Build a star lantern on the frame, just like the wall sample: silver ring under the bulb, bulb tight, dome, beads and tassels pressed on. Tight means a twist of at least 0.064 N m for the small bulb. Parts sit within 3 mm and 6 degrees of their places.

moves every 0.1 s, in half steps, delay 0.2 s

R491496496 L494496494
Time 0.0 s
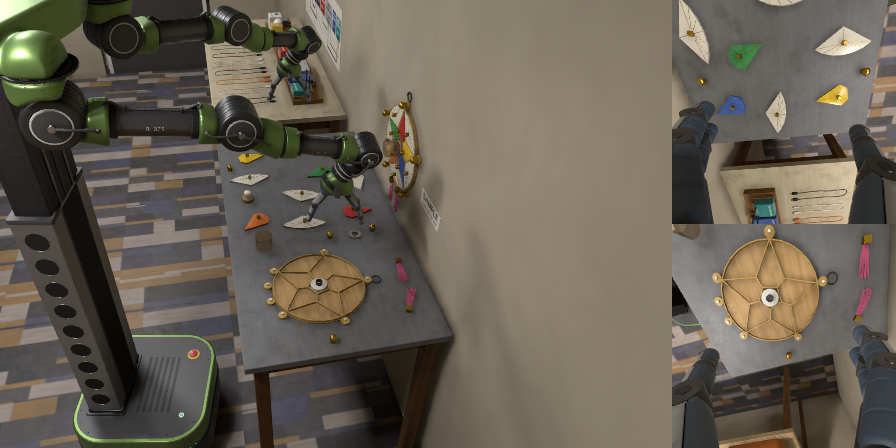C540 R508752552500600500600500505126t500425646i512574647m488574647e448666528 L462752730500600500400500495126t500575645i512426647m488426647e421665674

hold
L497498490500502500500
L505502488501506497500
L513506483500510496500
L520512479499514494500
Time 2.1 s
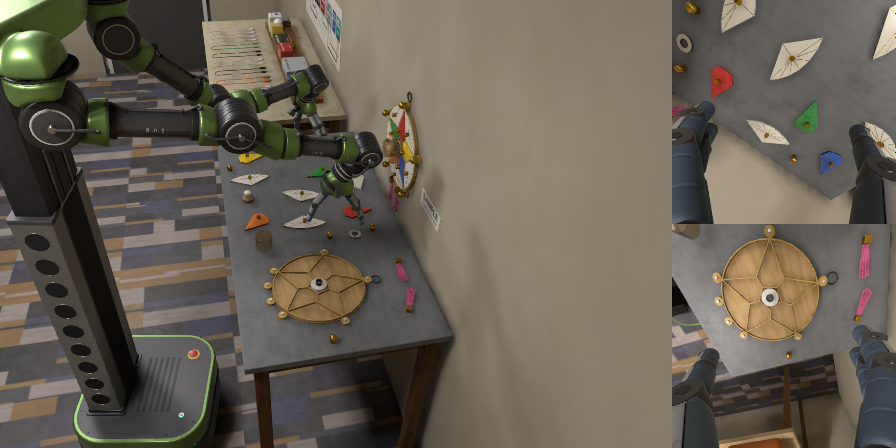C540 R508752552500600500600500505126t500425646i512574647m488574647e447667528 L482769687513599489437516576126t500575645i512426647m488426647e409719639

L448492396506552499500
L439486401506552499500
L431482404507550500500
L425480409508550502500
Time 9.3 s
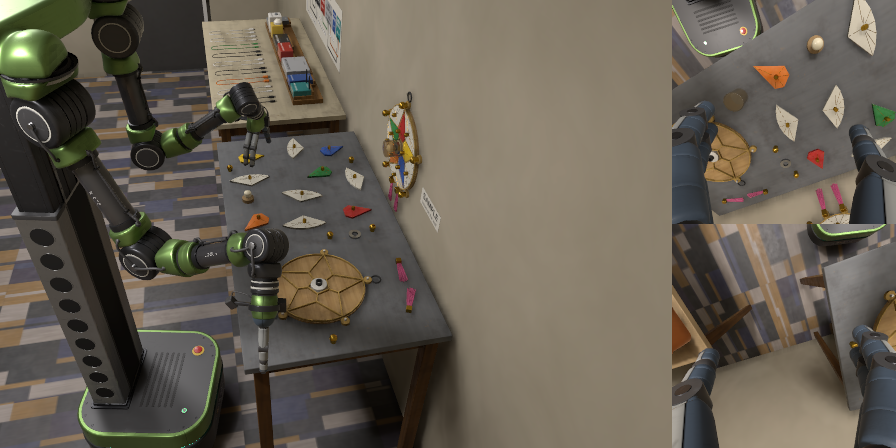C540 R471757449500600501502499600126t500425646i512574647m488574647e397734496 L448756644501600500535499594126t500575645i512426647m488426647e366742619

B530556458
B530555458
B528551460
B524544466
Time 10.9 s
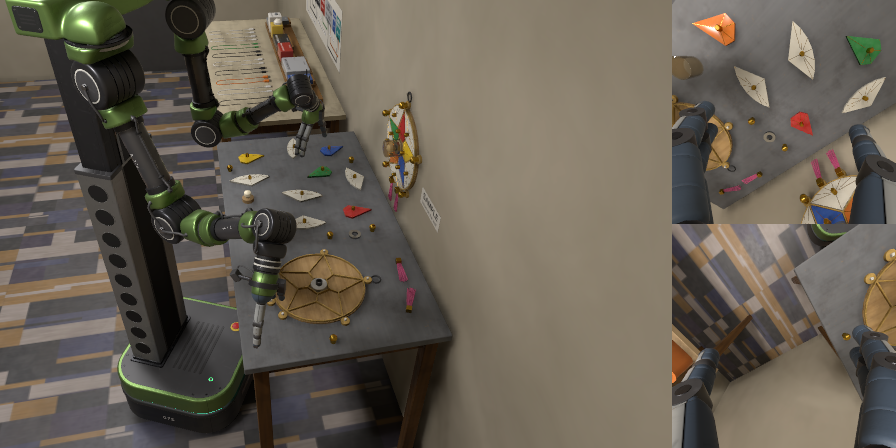C540 R470757464499600500522500598126t500425646i512574647m488574647e406734523 L487757659500600500553500585126t500575645i512426647m488426647e401742650

hold
hold
hold
R499500503 L499502503
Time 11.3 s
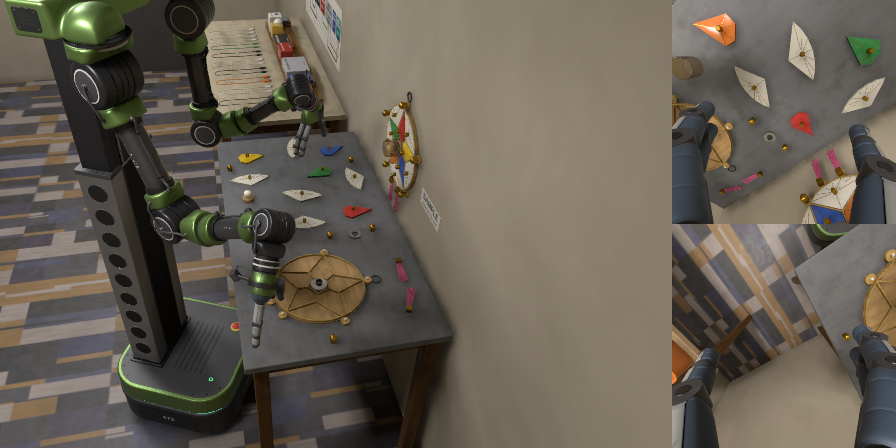C540 R469757463500600500522500598126t500425646i512574647m488574647e406734523 L487757659500600500553500585126t500575645i512426647m488426647e401742650

R498510501e502510499 L498510501e502512499
R497524502e502526499 L497524502e502526499
R496542500e500542500 L496542500e502542499
R498556501e498550501 L498556501e498550501
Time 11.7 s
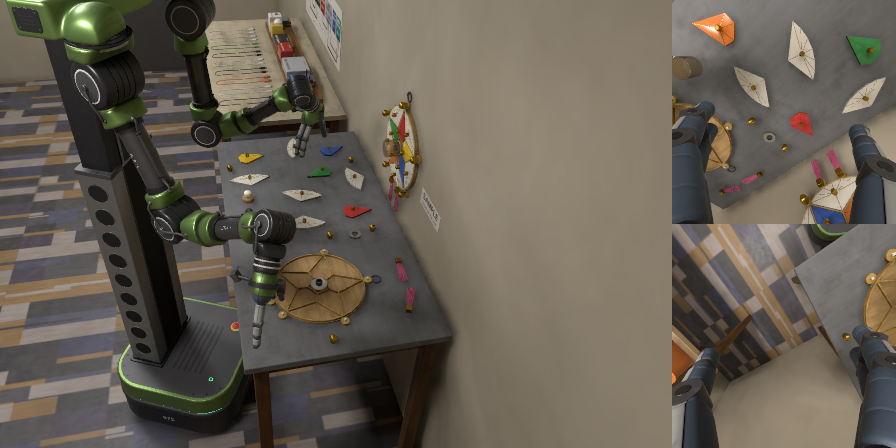C540 R469760463500600500522500598126t500425646i512574647m488574647e406736523 L487760659500600500553500585126t500575645i512426647m488426647e401743650

R498562501e498552501 L498562501e496552500
R498558501e500552500 L498558501e498552501
R498550501e502552499 L498554501e500552500
R498550501e502552499 L498552501e502552499
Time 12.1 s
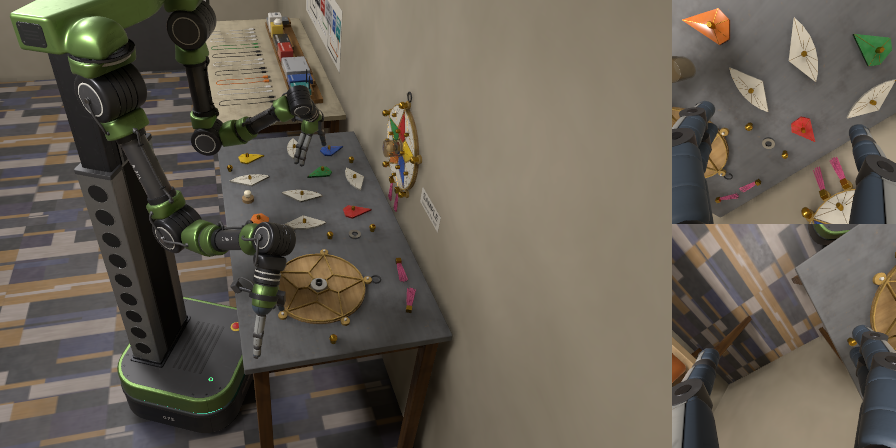C540 R469769463499600500522500598126t500425646i512574647m488574647e405744523 L487769659500600500553500585126t500575645i512426647m488426647e400752650

R498548501e502552499 L498550501e503552501
R498550501e502552499 L498550501e503552501
R498550501e502552499 L498550501e503552501
R498548501e502552499 L498550501e503552501
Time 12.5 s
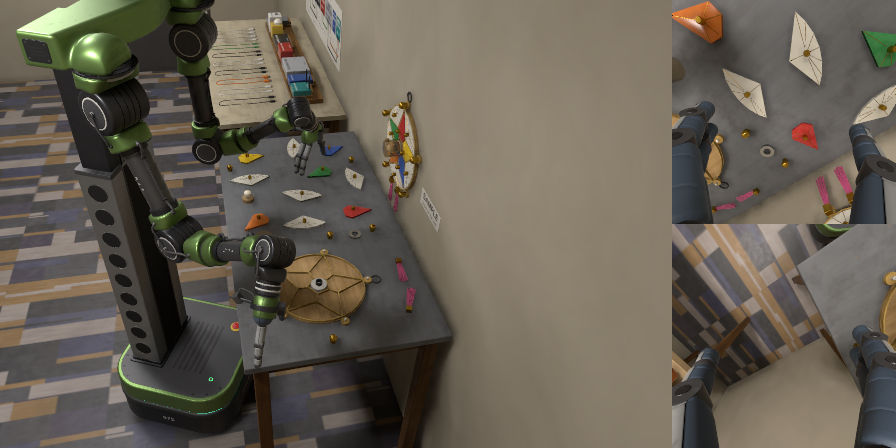C540 R469778463500600500522500598126t500425646i512574647m488574647e405754523 L487778659500600500553500585126t500575645i512426647m488426647e400761650

R498544501e503550498 L498544501e504552500
R498534501e505546497 L498534501e509548499
hold
hold
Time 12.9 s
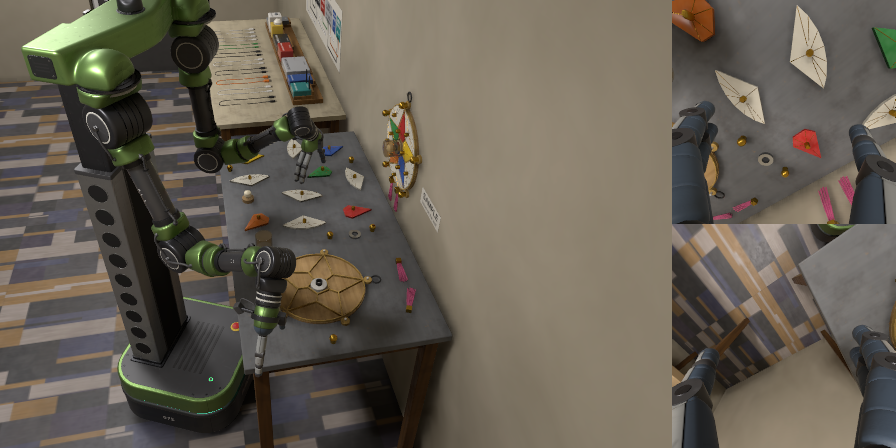C540 R469787463500600500522500598126t500425646i512574647m488574647e405762523 L487786659500600500553500585126t500575645i512426647m488426647e401770650

hold
hold
hold
hold
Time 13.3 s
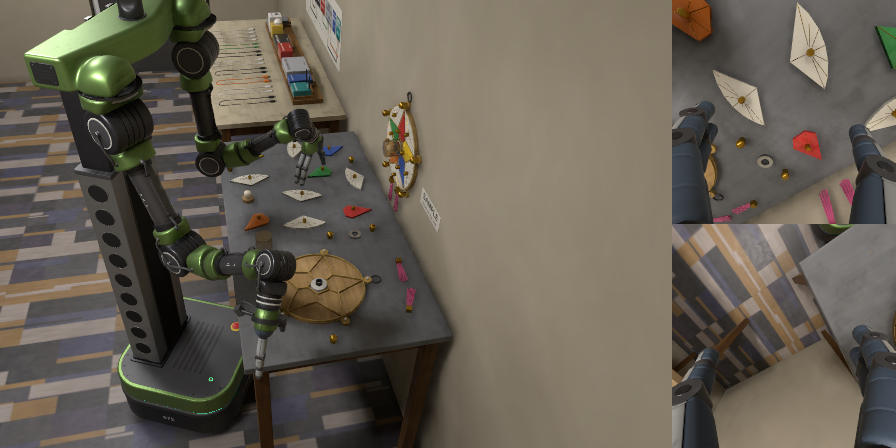C540 R469787463500600500522500598126t500425646i512574647m488574647e406764523 L487787659500600500553500585126t500575645i512426647m488426647e401771650

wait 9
L495510491500506500500t500496500i500504500m500504500
L493524481500512500500t500488500i500512500m500512500
L491540468500522500500t500488500i500512500m500512500
L490550459500528500500t500489500i500511500m500511500
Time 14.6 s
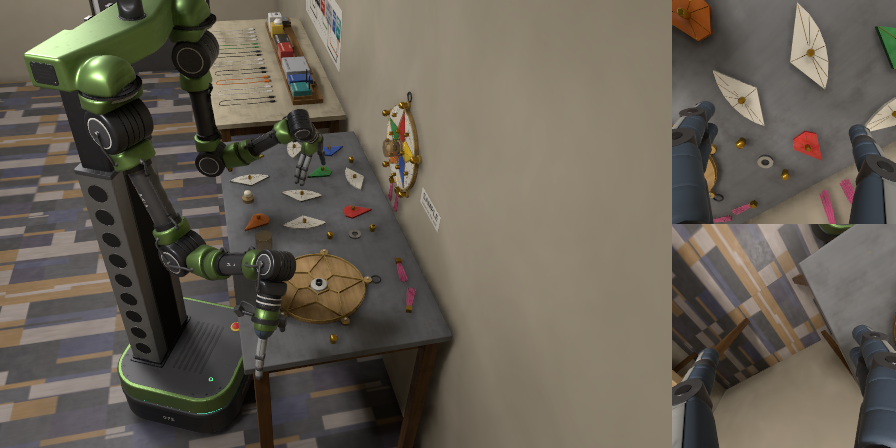C540 R469787463500600500522500598126t500425646i512574647m488574647e406764523 L486788658500600500555500584126t500573646i512428647m488428647e400772650

L487558450500534500500t500489500i500511500m500511500
L482564443500536500500t500489500i500511500m500511500
L483568440499538498500t500489500i500511500m500511500
L484570442497538499500t500489500i500511500m500511500
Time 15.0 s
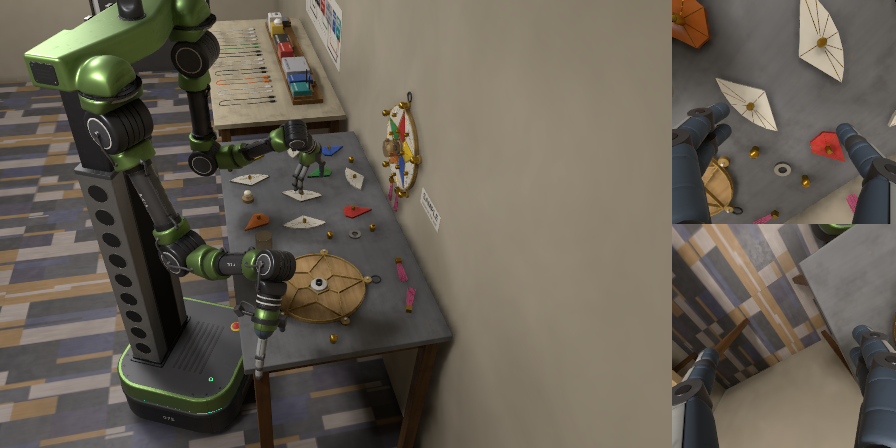C540 R469787463500600500522500598126t500425646i512574647m488574647e406764523 L485796650500600500568500573098t500558646i512443647m488443647e393771652

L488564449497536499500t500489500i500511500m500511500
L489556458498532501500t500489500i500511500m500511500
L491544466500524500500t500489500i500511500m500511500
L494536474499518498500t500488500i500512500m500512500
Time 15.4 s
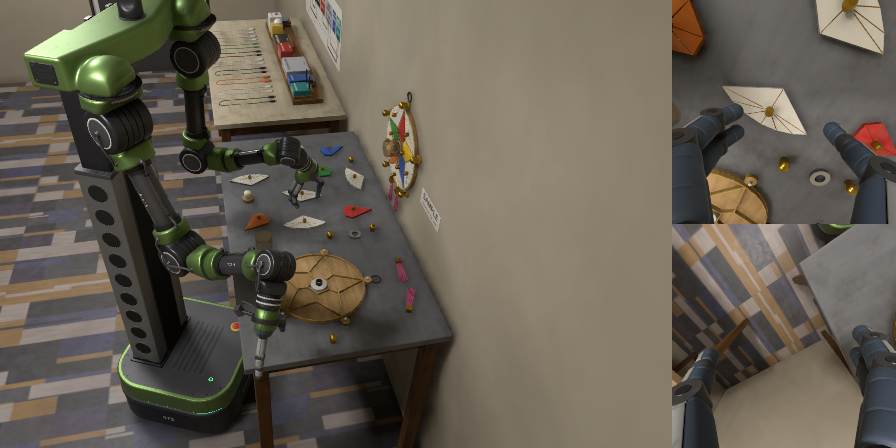C540 R469787463500600500522500598126t500425646i512574647m488574647e406764523 L483808641500600500583500556072t500545646i512456647m488456647e387771654

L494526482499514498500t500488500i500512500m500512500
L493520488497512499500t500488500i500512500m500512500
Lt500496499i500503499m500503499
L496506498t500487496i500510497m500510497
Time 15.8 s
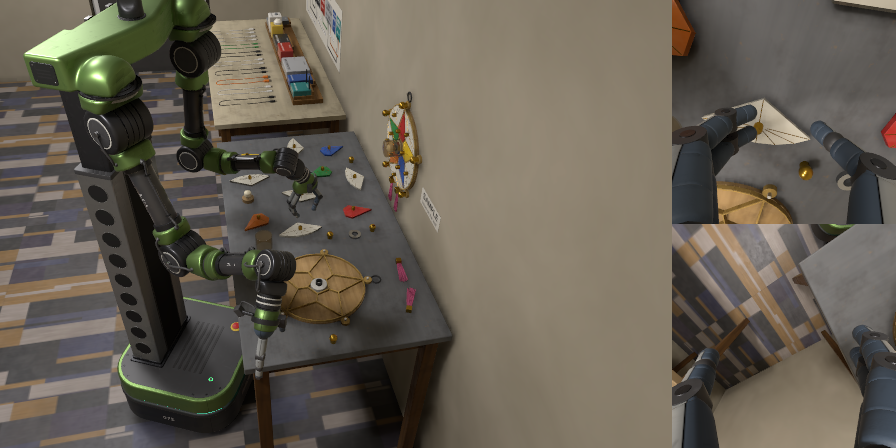C540 R469787463500600500522500598126t500425646i512574647m488574647e406764523 L482814636500600500588500547046t500532646i512469647m488469647e385771655

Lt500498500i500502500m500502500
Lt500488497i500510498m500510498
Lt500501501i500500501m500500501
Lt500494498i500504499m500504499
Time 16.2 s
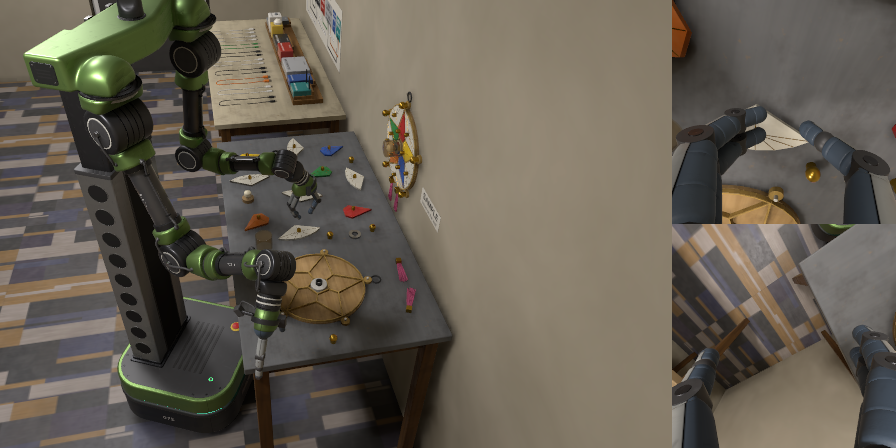C540 R469787463500600500522500598126t500425646i512574647m488574647e406764523 L481815635500600499590500545030t500523644i512476646m488476646e384770655

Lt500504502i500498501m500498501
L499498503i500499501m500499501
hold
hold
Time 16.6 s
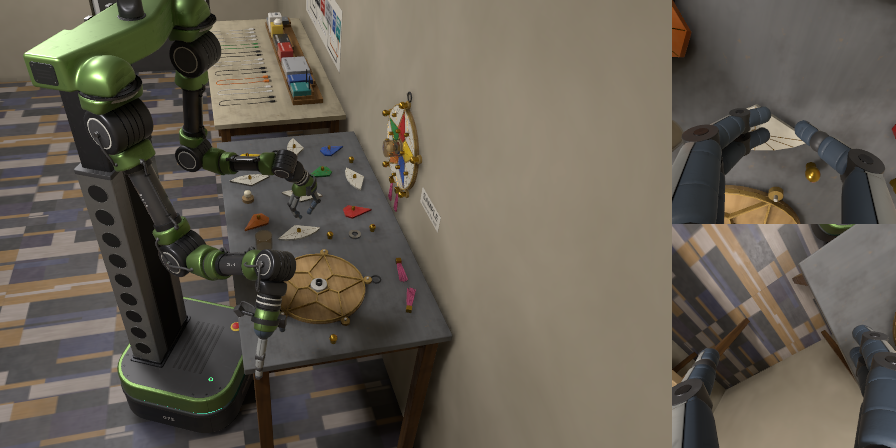C540 R469787463500600500522500598126t500425646i512574647m488574647e406764523 L481815635500600499589500545027t500522645i512478646m488478646e384770655

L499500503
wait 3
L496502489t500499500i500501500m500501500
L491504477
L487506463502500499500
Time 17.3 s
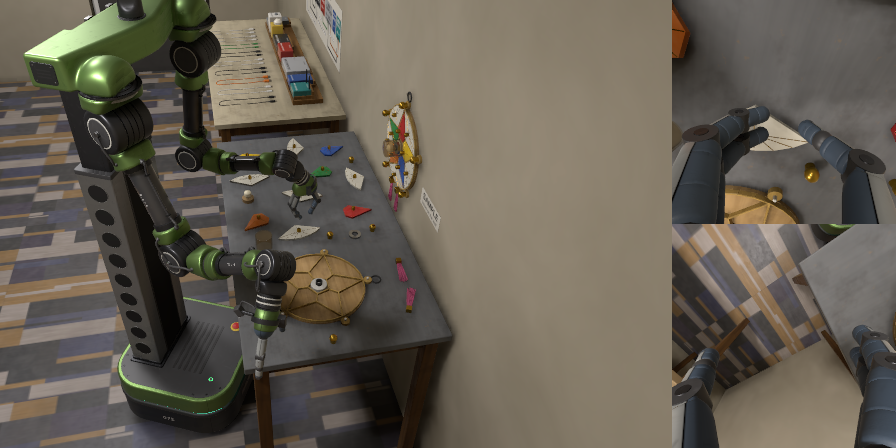C540 R469787463500600500522500598126t500425646i512574647m488574647e406764523 L481816635500600499589500545028t500523646i512478647m488478647e384770655

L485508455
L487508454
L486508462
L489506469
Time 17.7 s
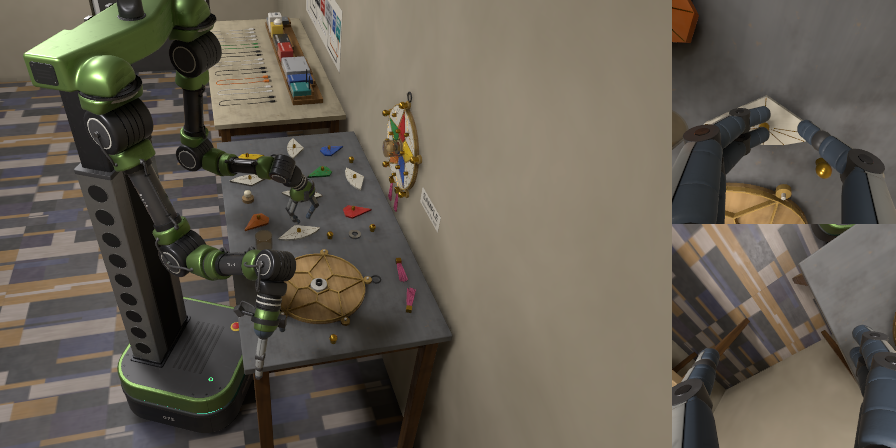C540 R469787463500600500522500598126t500425646i512574647m488574647e406764523 L479817627500600500589499545027t500522646i512478646m488478646e386771656

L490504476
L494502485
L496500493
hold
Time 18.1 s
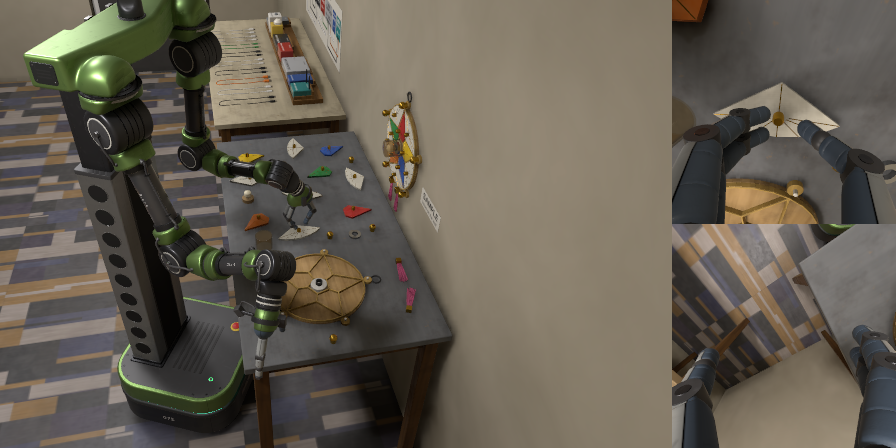C540 R469787463500600500522500598126t500425646i512574647m488574647e406764523 L478818624500600500589500545027t500522646i512478646m488478646e387771657

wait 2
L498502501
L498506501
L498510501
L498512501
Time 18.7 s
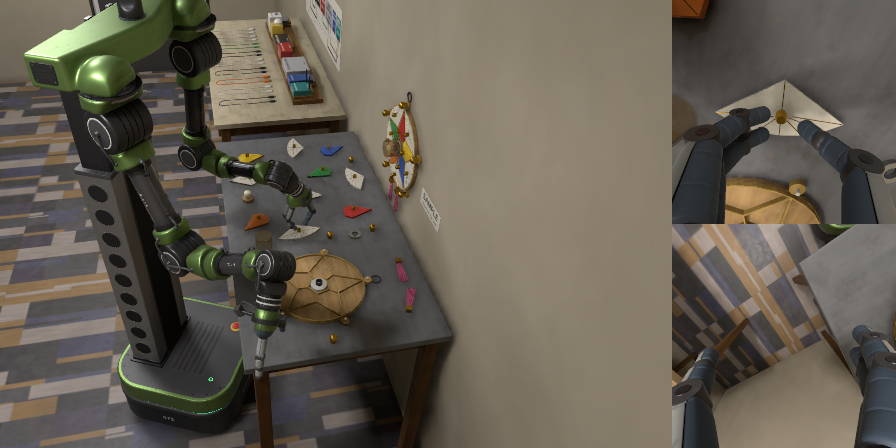C540 R469787463500600500522500598126t500425646i512574647m488574647e406764523 L478818623500600500589500545027t500522646i512478646m488478646e387771657

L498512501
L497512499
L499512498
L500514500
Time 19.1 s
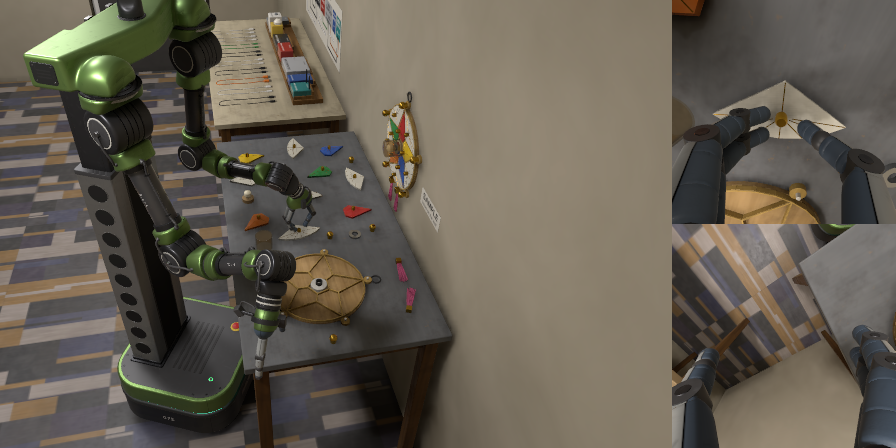C540 R469787463500600500522500598126t500425646i512574647m488574647e406764523 L478820623500600500589500545027t500522646i512478646m488479646e387771657

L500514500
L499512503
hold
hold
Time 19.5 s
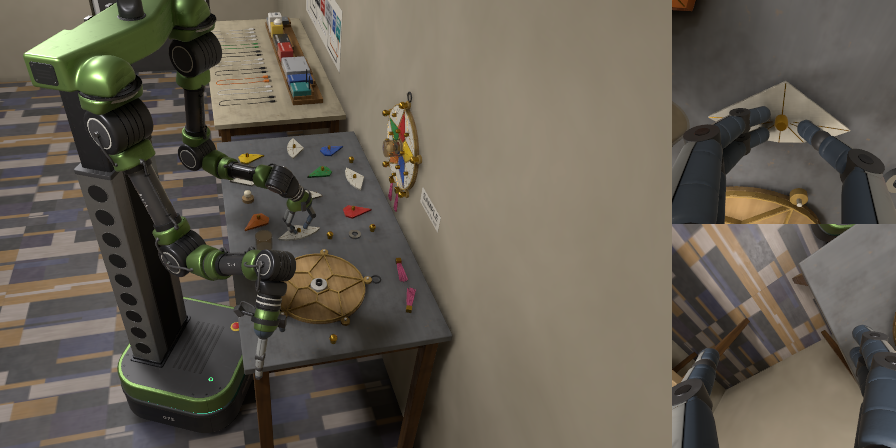C540 R469787463500600500522500598126t500425646i512574647m488574647e406764523 L478823623500600500589500545027t500522646i512478646m488479646e387771657

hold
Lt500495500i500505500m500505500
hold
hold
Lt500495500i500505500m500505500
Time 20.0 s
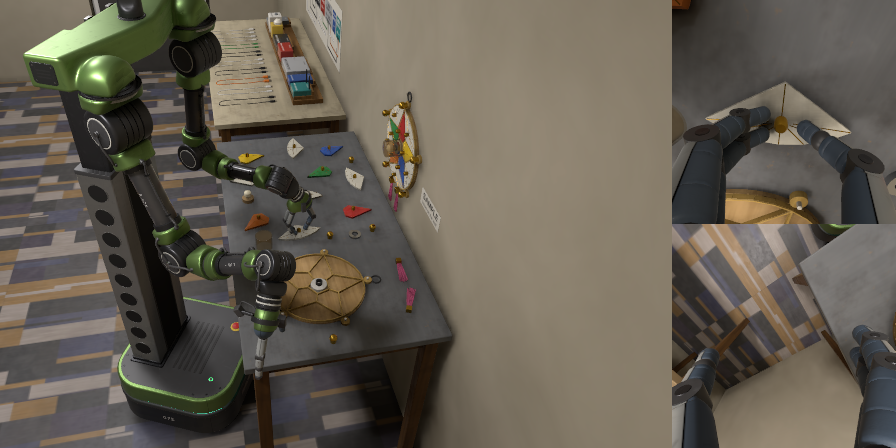C540 R469787463500600500522500598126t500425646i512574647m488574647e406764523 L478823623500600500589500545021t500519645i512481647m488481647e387771657

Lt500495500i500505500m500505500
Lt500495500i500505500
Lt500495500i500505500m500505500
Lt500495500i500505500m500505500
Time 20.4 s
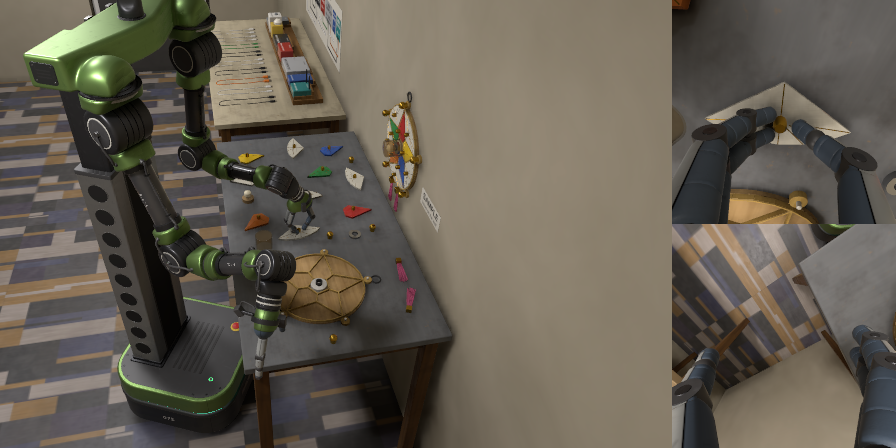C540 R469787463500600500522500598126t500425646i512574647m488574647e406764523 L478823623500600500589499545012t500515645i512486647m488486647e387771657

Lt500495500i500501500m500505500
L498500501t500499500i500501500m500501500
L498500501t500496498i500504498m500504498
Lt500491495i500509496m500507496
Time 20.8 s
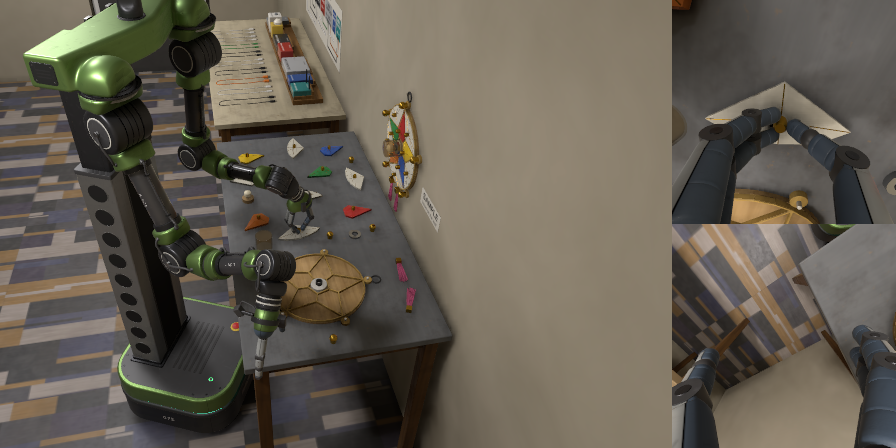C540 R469787463500600500522500598126t500425646i512574647m488574647e406764523 L478823623500600500589500545006t500511646i512488647m488489647e387771657

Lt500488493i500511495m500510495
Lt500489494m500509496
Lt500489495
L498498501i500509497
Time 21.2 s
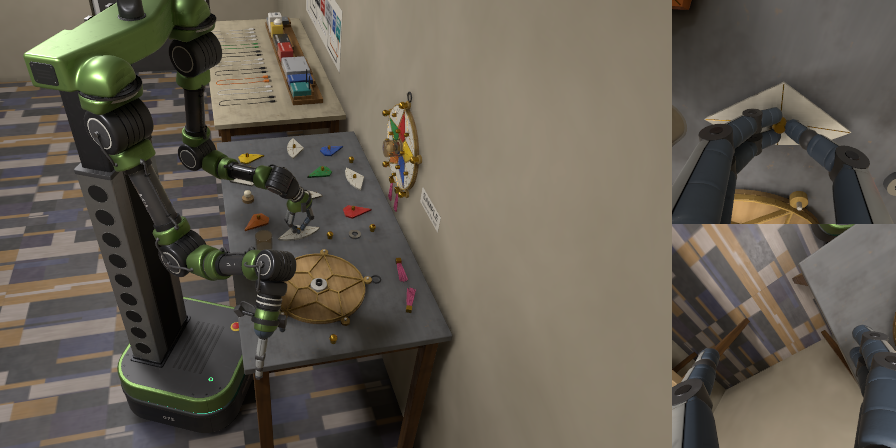C540 R469787463500600500522500598126t500425646i512574647m488574647e406764523 L478823623500600500589500545002t500509644i512490646m488490646e387771657

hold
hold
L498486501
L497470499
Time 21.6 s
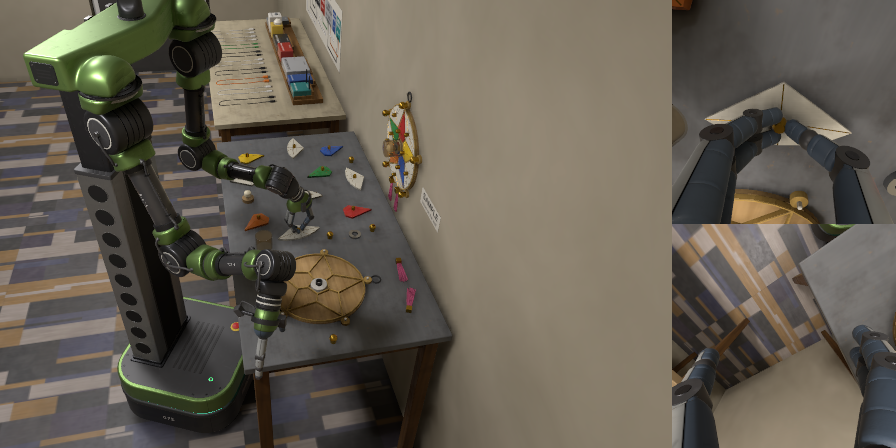C540 R469787463500600500522500598126t500425646i512574647m488574647e406764523 L478823623500600500589500545002t500509644i512490646m488490646e387771657

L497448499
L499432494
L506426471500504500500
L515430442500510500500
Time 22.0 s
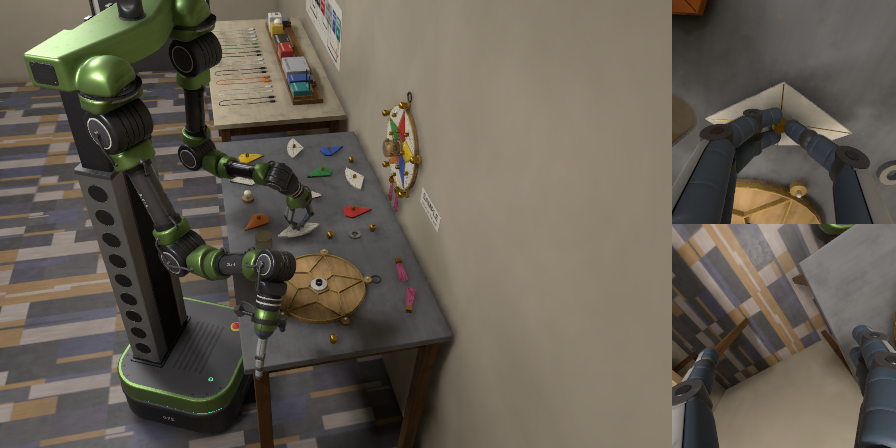C540 R469787463500600500522500598126t500425646i512574647m488574647e406764523 L478816623500600500589500545002t500509644i512490646m488490646e387771657

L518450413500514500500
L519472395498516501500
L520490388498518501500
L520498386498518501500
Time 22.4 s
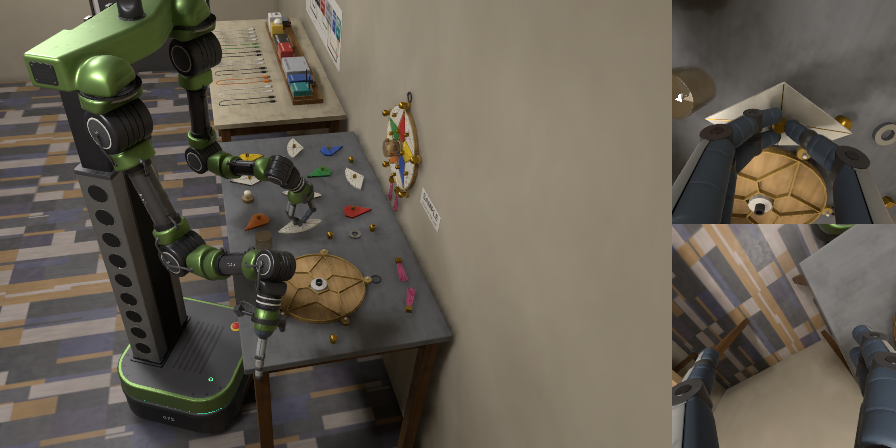C540 R469787463499600500522500598126t500425646i512574647m488574647e406764523 L481806610501600500592499539002t500509644i512490646m488490646e396772652

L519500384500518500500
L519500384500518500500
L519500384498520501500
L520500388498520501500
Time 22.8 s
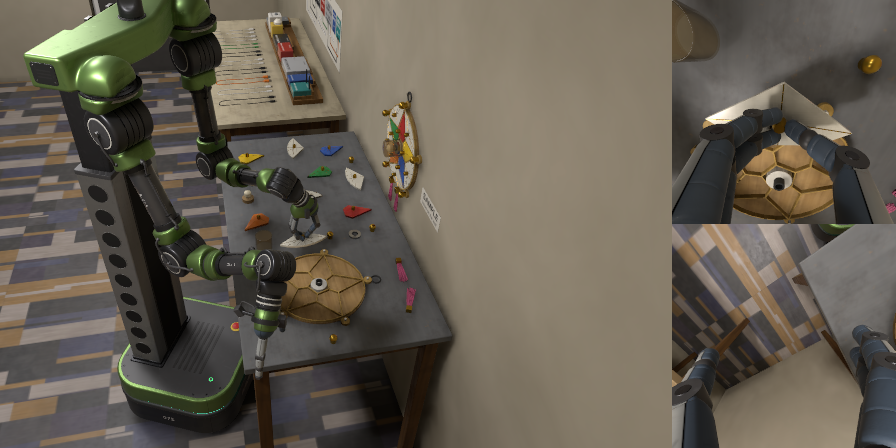C540 R469787463500600500522500598126t500425646i512574647m488574647e406764523 L485806590500600501596500528002t500509644i512490646m488490646e407771642

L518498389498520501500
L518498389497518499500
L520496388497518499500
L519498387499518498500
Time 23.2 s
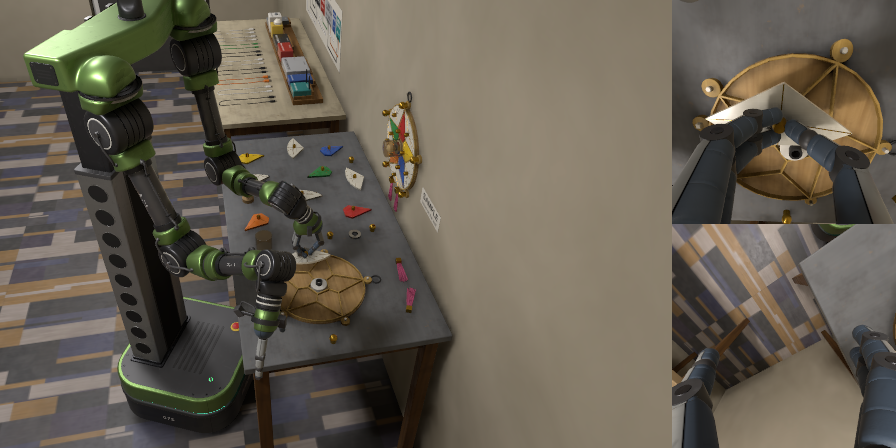C540 R469787463500600500522500598126t500425646i512574647m488574647e406764523 L488807570500600500599500517002t500509644i512490646m488490646e415768631

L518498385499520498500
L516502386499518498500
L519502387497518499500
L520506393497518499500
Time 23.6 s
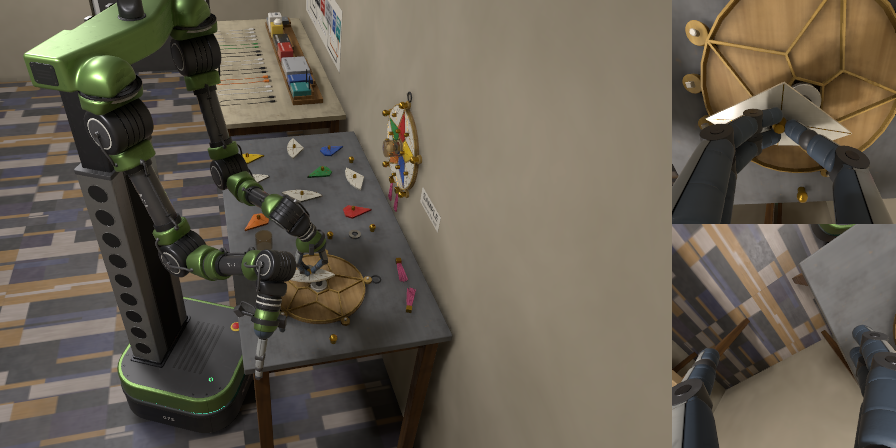C540 R469787463500600500522500598126t500425646i512574647m488574647e406764523 L492807550500600501600500506002t500509644i512490646m488490646e423762617

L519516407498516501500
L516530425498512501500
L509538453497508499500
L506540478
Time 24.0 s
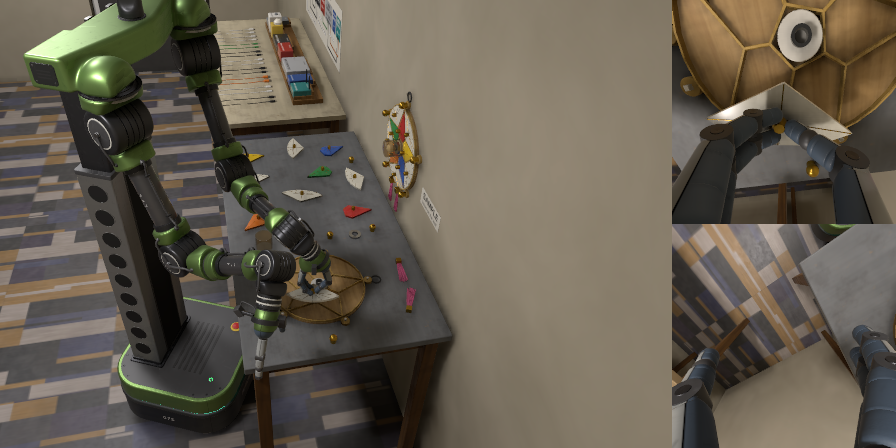C540 R469787463500600500522500598126t500425646i512574647m488574647e405764523 L495810532499600501600501496002t500509644i512490646m488490646e429753604

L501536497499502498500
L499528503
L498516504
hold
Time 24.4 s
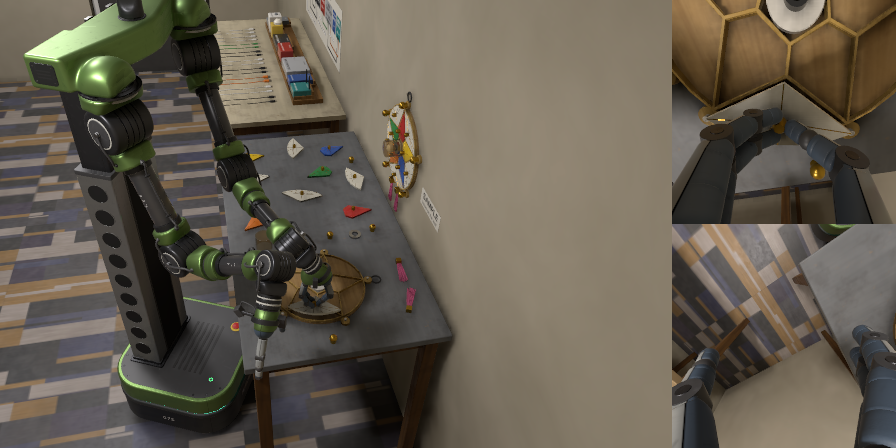C540 R469787463500600500522500598126t500425646i512574647m488574647e405764523 L496816529500600500600500494002t500509644i512490646m488490646e431751602

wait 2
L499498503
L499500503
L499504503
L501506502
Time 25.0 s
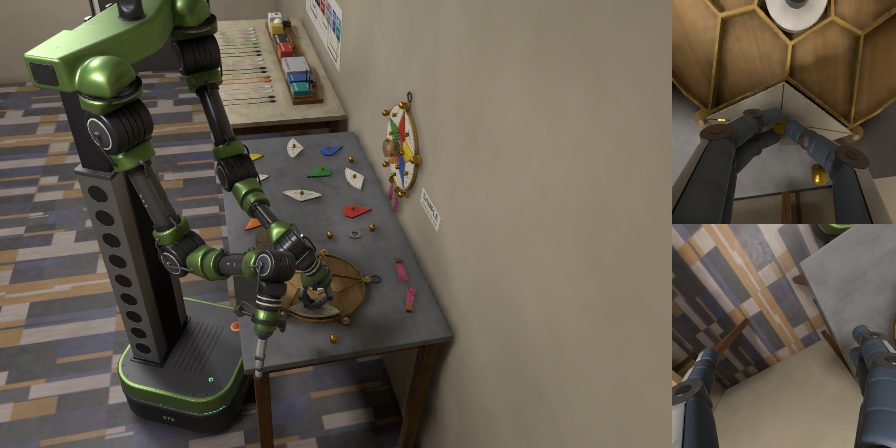C540 R469787463500600500522500598126t500425646i512574647m488574647e405764523 L496817529500600500600500494002t500509644i512490646m488490646e430751602

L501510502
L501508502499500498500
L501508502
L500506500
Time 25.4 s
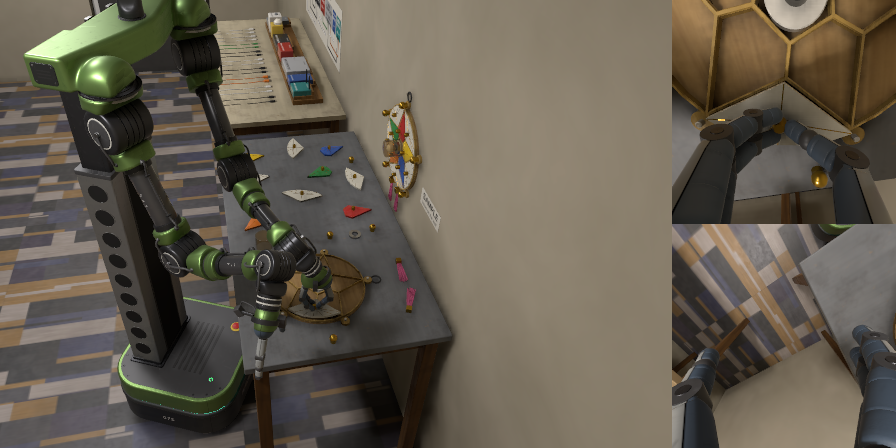C540 R469787463500600500522500598126t500425646i512574647m488574647e405764523 L496819529500600500600500494002t500509644i512490646m488490646e431751601

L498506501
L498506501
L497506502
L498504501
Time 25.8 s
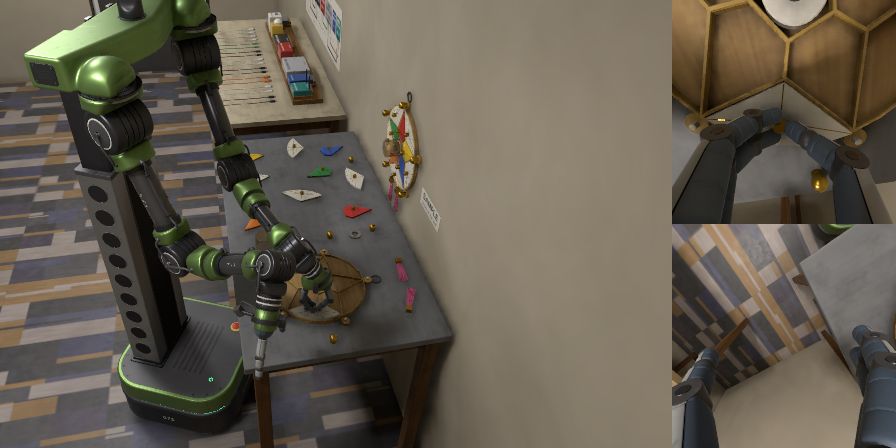C540 R469787463500600500522500598126t500425646i512574647m488574647e405764523 L497821529501600500600499494002t500509644i512490646m488490646e431750601

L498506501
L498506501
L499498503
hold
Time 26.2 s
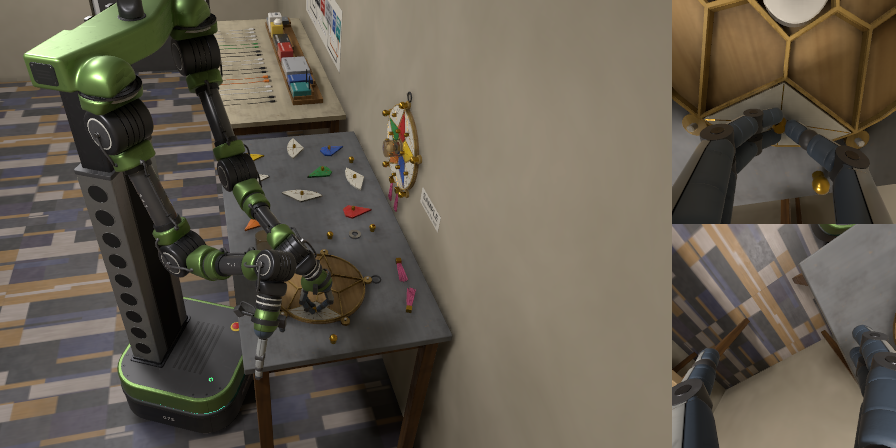C540 R469787463500600500522500598126t500425646i512574647m488574647e405764523 L497821529501600500600499494002t500509644i512490646m488491646e431750601

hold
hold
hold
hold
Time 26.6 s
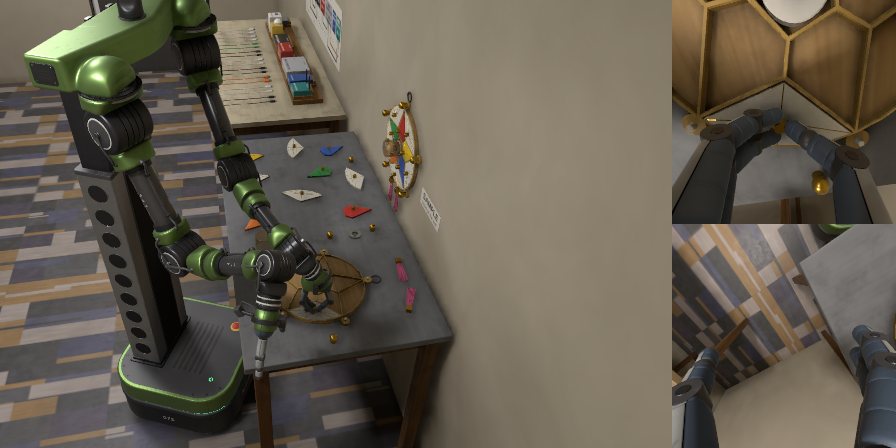C540 R469787463499600500522500598126t500425646i512574647m488574647e406764523 L497821529500600500600500494002t500509644i512490646m488491646e431750601

Lt500491496i500508497m500507497
Lt500498499i500501499m500501499
Lt500508500i500493500m500493500
Lt500513501i500489501m500489501
Lt500514501i500488501m500488501
Lt500508501i500489501m500489501
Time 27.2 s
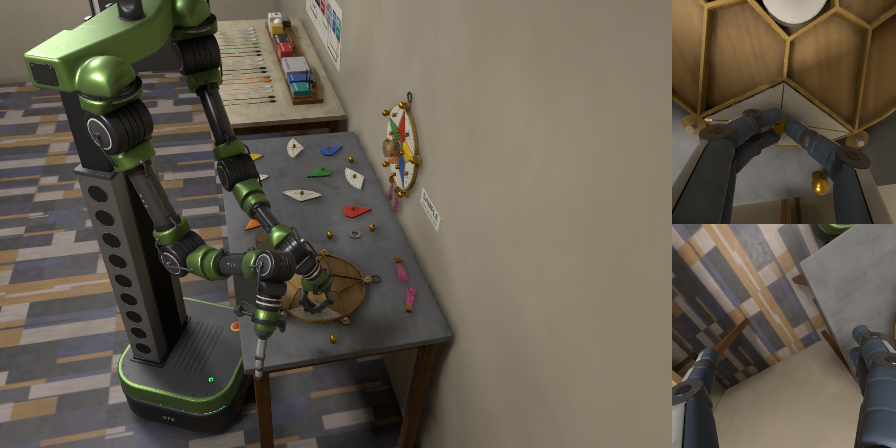C540 R469787463500600500522500598126t500425646i512574647m488574647e405764523 L497821529500600500600500494007t500512644i512488646m488488645e431750601

Li500492501m500492501
Li500494500
hold
L498498504i500498500
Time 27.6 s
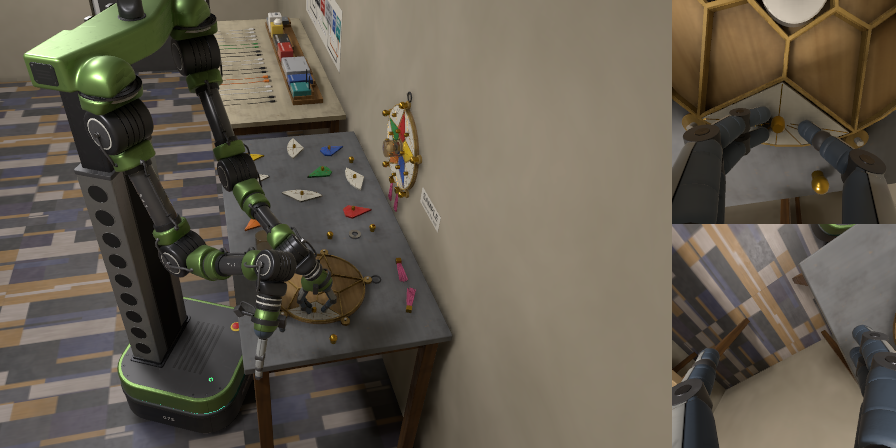C540 R469787463500600500522500598126t500425646i512574647m488574647e405764523 L497821529501600500600499494029t500523645i512477647m488477646e431750601

L498496504i500502500m500499500
Li500504500
Li500504500
Lm500502500
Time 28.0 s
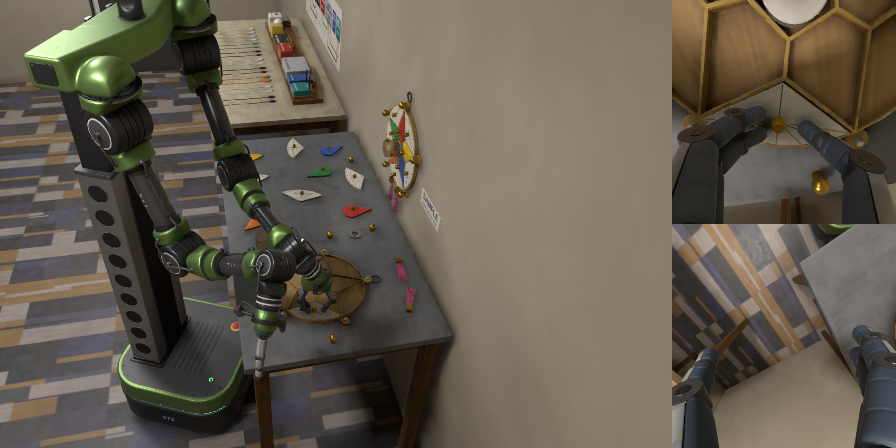C540 R469787463500600500522500598126t500425646i512574647m488574647e405764523 L496821529500600500600500494030t500523645i512475647m488476647e431750601

Lm500503500
hold
L499494503
L499482503
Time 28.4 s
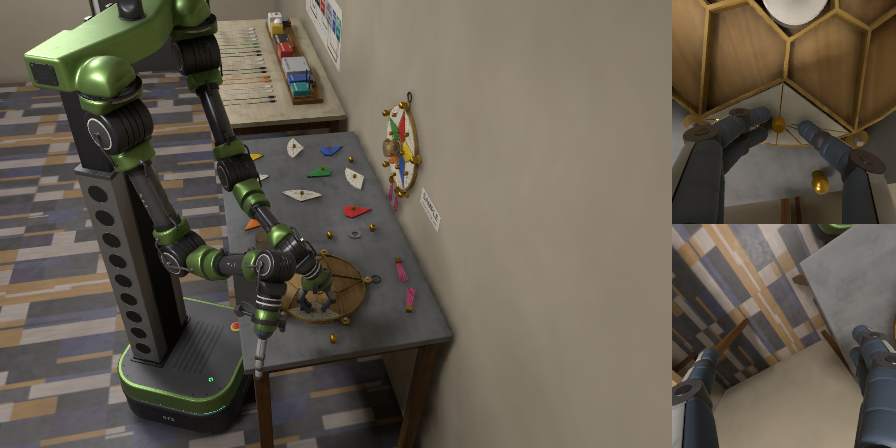C540 R469787463500600500522500598126t500425646i512574647m488574647e405764523 L496821529501600500600499494028t500523645i512478646m488478647e431750601

L499468505
L498450513500498500500
L499440533500492500500
L497444574500482500500
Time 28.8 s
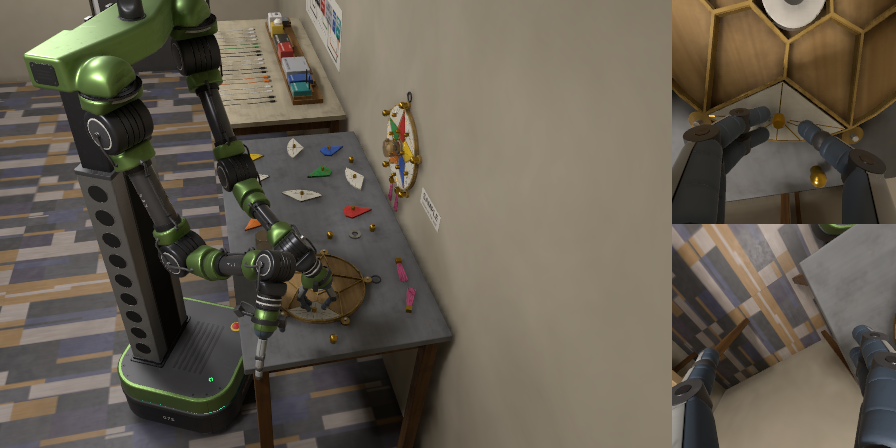C540 R469787463500600500522500598126t500425646i512574647m488574647e405764523 L497815530501600500600499495027t500523645i512478646m488478647e430751602

L499458608500474500500
L499478628501470502500
L501490634501468502500
L503498638501466502500
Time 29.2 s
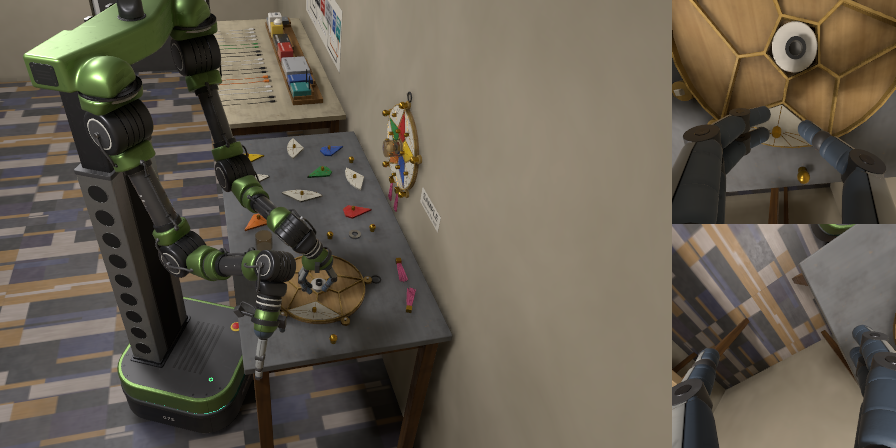C540 R469787463500600500522500598126t500425646i512574647m488574647e405764523 L497808547501600499600499509027t500523645i512478646m488479647e426759613

L504498640500466500500
L507496640500466500500
L504494640500466500500
L497496637503466501500
